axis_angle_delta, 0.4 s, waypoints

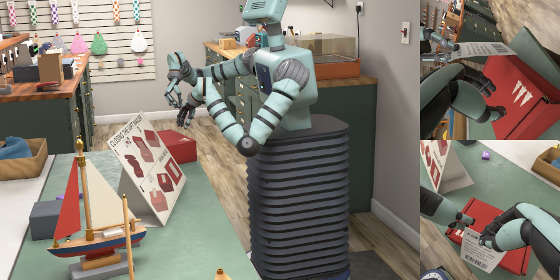R 477 -65 217, -42 39 -82, 90 28 -33, 0, tips 13 35 105, 18 44 105, 4 44 105. L 480 24 150, 34 5 -94, -29 96 -5, 28, tips 13 -19 104, 18 -60 105, 3 -60 105. Base. Camera 793 2133 664, -19 -95 -26, -98 21 -4

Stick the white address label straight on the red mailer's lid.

right position: 5.8 1.7 -1.5; rotation: -0.28 0.96 -0.01 11.2; thumb: 0.2 1.2 -0.4; index: -0.1 -0.7 -0.3; middle: 0.0 -0.4 -0.2
left position: -2.8 -0.9 1.2; rotation: 0.23 0.95 -0.23 0.3; thumb: 0.0 0.1 0.0; index: 0.0 0.0 0.0; middle: 0.0 0.1 0.0
base: 0.0 0.0 0.0
